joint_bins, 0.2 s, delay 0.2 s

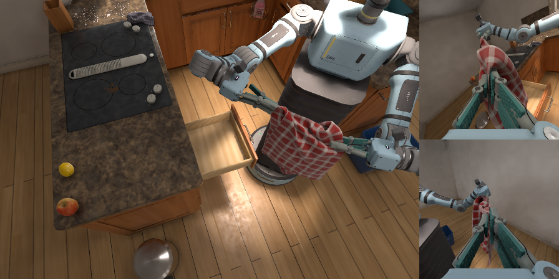R joints 79 23 49 97 -110 128, 511 -174 1429, 5 98 -21, 100 -5 0, 2. L joints 57 9 82 89 -93 114, 503 42 1363, 12 -98 -14, -91 -5 -42, 3. Torso joints 503. Camera 923 -159 1970, -39 -20 -90, -45 89 0

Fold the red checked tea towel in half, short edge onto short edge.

121 129 127 140 133 142 0 128 128 128 128 128 128 0 128
